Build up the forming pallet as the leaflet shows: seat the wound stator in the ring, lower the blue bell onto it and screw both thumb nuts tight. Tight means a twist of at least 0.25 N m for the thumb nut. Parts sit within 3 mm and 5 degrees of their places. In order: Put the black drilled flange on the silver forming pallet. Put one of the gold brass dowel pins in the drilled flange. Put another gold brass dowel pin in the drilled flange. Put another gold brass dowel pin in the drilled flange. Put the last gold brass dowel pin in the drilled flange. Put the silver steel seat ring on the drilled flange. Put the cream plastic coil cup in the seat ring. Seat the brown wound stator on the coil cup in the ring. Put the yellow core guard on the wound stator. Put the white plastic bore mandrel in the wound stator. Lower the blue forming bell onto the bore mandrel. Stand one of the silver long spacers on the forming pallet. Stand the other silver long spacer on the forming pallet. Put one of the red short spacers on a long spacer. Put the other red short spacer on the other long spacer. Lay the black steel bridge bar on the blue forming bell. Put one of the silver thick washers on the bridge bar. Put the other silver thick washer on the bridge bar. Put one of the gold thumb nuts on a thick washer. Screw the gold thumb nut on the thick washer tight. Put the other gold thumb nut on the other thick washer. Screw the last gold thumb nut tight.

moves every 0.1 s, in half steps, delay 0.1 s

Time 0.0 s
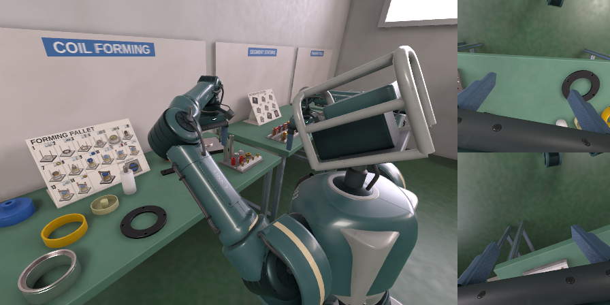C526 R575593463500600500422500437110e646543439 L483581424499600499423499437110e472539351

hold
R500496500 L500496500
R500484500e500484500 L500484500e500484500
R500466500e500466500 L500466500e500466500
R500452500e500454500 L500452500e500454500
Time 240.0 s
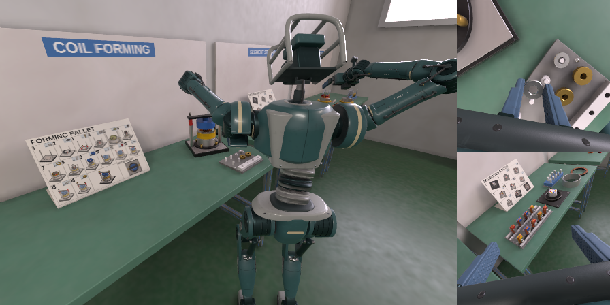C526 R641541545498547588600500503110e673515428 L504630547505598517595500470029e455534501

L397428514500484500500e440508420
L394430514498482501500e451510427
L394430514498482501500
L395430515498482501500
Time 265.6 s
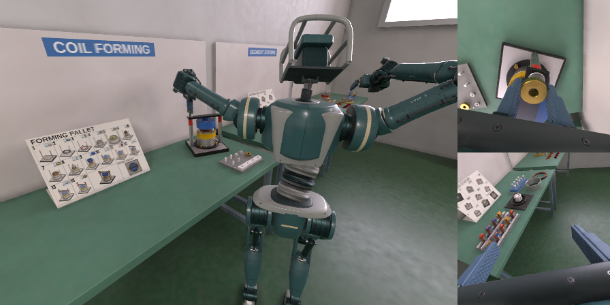C526 R671541529520547586597500478110e673515407 L440587569499600500456500590036e450533495

L503506498499496498500
L504506499499522498500
L504506502500536500500
L504506505500534500500
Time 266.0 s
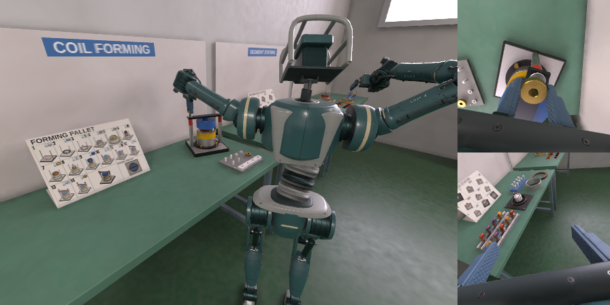C526 R671541529520547586597500478110e673515407 L441587569499600500454500589036e450533495

L499506506499508498500
L496506505499482498500
L494506502500466500500
L494506499500468500500
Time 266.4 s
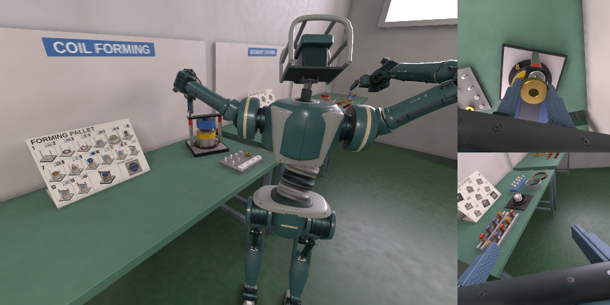C526 R671541529520547586597500478110e673515407 L441587570499600499460500592036e451533496

L496506495500494500500
L498506494499520498500
L501506494497520500500
L502506499
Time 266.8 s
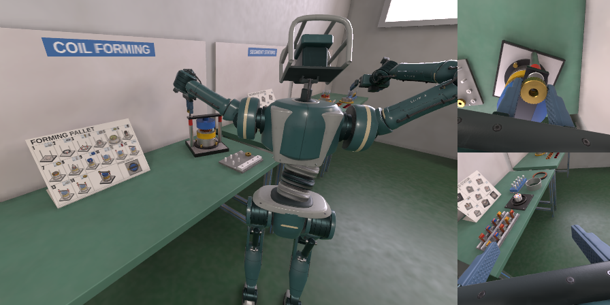C526 R671541529520547586597500478110e673515407 L440587570499600500454499589036e450532495

L503512500
L503516500
hold
L502516499499502498500
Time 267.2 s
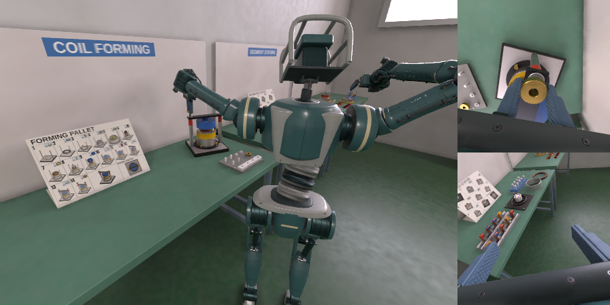C526 R671541528520547586597500478110e673515407 L440587569498600500457499590036e451532495

hold
hold
L502512499
L502508499
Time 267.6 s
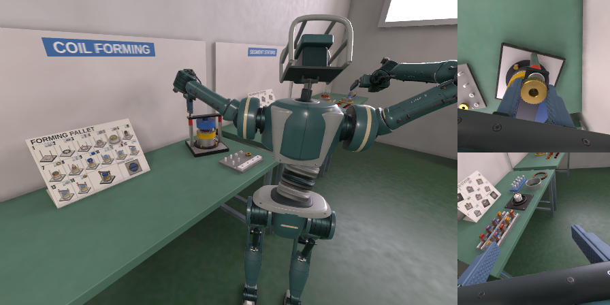C526 R671541528520547586597500478110e673515407 L440587569498600501457499590036e450532495

L500512500
L500516500
hold
hold
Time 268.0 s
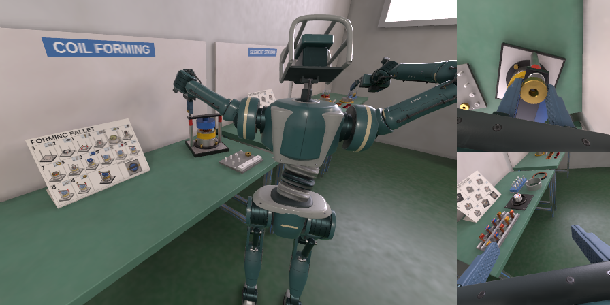C526 R671541528520547586597500478110e673515407 L440587569498600500457499590036e450532495

L503512500
L504506502499500498500
L504506505499486498500
L499506506499478498500
L494506502499496498500
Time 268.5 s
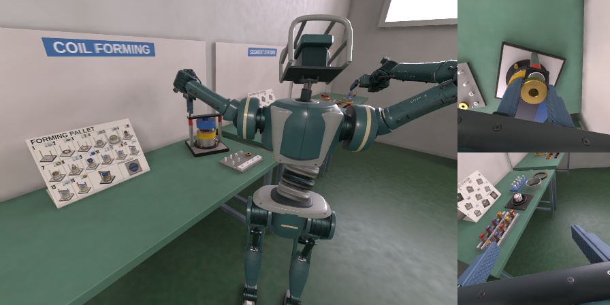C526 R671541529520547586597500478110e673515407 L441587570498600500453499588036e451532495

L492506499499522498500
L494506495500536500500
L497504490500534500500
L500504487498508501500e493510491
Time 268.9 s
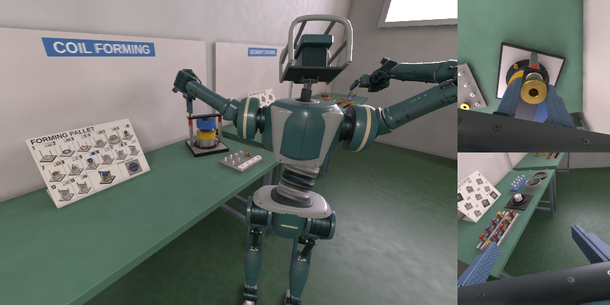C526 R671541529520547586597500478110e673515407 L440588570499600500461499592036e450533495

L504506489496480501500
L508506497497466500500
L508506501499468498500
L508506504499494498500
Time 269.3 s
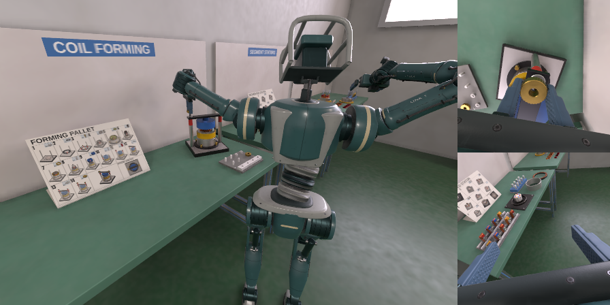C526 R671541529520547586597500478110e673515407 L440587569498600500454499589036e450533494

L505506506499520498500
L498506504499520498500
L494506499
L494512499
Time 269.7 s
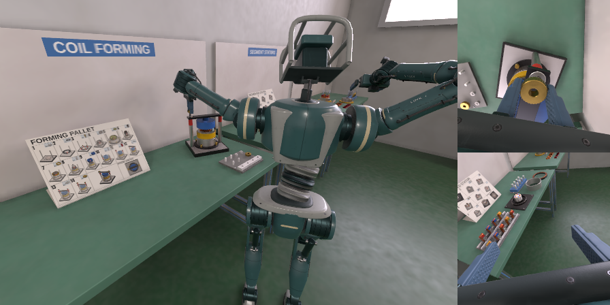C526 R671541529520547586597500478110e673515407 L441587569499600499456500590036e450533495

L497516500500502500500
hold
hold
L499512498
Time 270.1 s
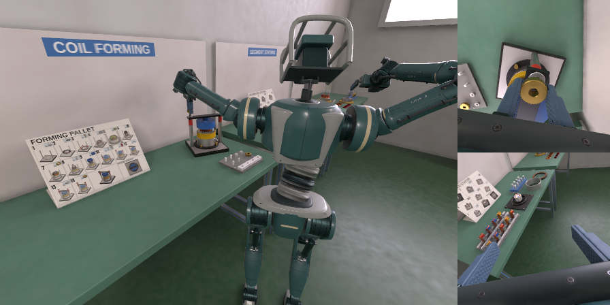C526 R671541528520547586597500478110e673515407 L441587569498600501457499590036e450533495

L500508500
L500512500
L502516499
hold
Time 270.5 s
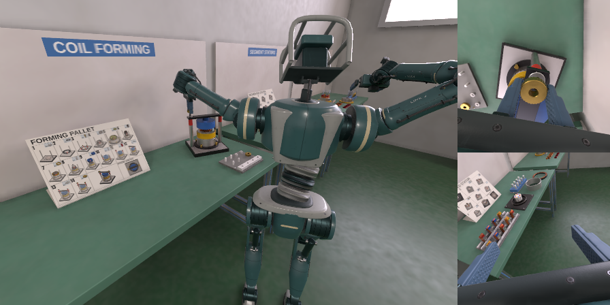C526 R671541529520547586597500478110e673515407 L441587569498600500457499590036e450533495

hold
L500506500
L500498500
L498500504498502497500
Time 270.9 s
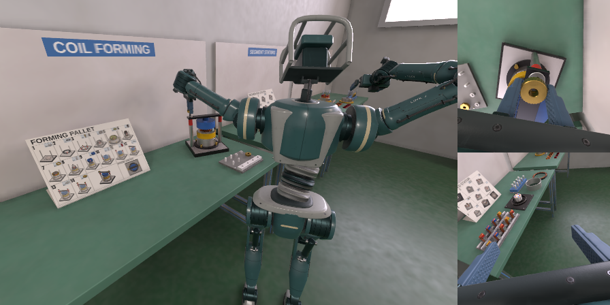C526 R671541529520547586597500478110e673515407 L441587569499600500457499590036e450533495

L496504508
L496510505499500498500
L498516504
L500514500
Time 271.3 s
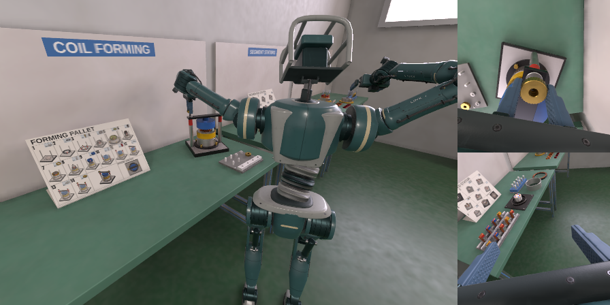C526 R671541529520547586597500478110e673515407 L440588570500600499457501590036e451533496

hold
hold
hold
L500504500
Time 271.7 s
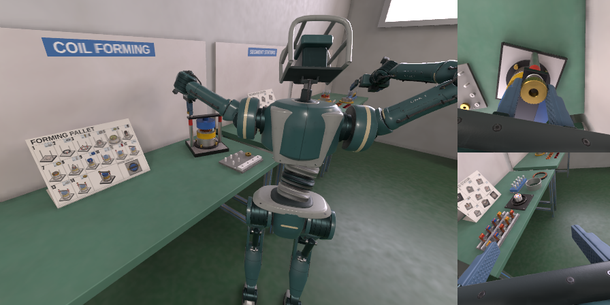C526 R671541529520547586597500478110e673515407 L440590570500600499457501590036e451534497

L500510500
L500514500
L500512500500508500500
L500510500500544500500
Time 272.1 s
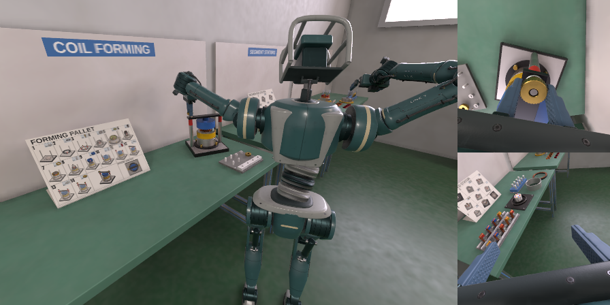C526 R671541529520547586597500478110e673515407 L440591570500600499458501591036e450534497

L500510500500584500500
L500510500500606500500
L500510500501610502500
L500510500501610502500
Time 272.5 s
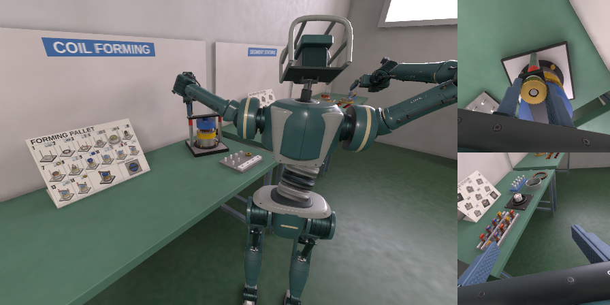C526 R671541529520547586597500478110e673515407 L440591571499600499516501599036e449536497

L500510500500610500500e488528494
L500510500502612499500
L500510500502612499500
L502508499500610500500
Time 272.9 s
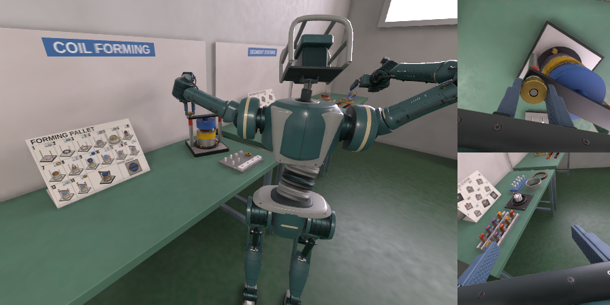C526 R671541529520547586597500478110e673515407 L440591571499600500582501557036e447541496

L502508499500610500500
L502508499500612500500
L502508499500612500500
L502508499500610500500
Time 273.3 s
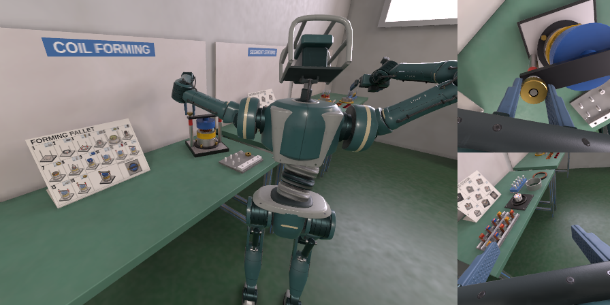C526 R671541529520547586597500478110e673515407 L440591571499600501598501481036e446543496

L502508499500610500500
L502508499500610500500
L502508499500612500500
L502508499502612499500
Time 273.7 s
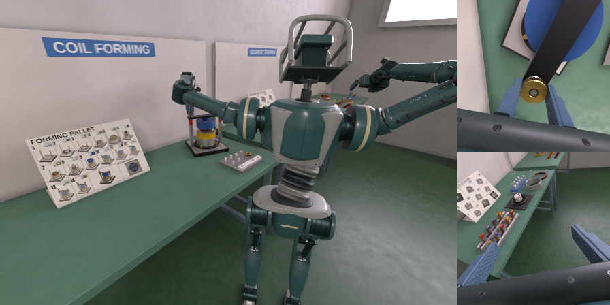C526 R671541529520547586597500478110e673515407 L440591571501600501555500417036e446545496

L502508499503610500500
L502508499501610502500e496518501
L502508499501612502500
L502508499500612500500
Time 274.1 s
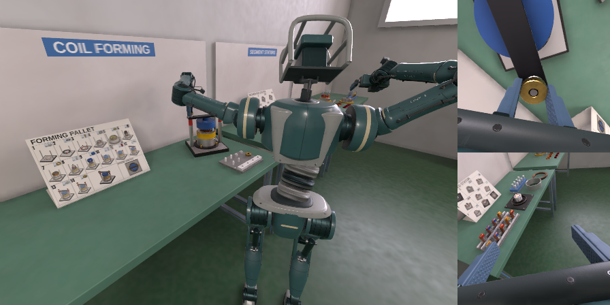C526 R671541529520547586597500478110e673515407 L440591571501600501479501402036e446547496

L500508497500610500500
L500506497502610499500
L500506497502604499500
L500506497499568498500
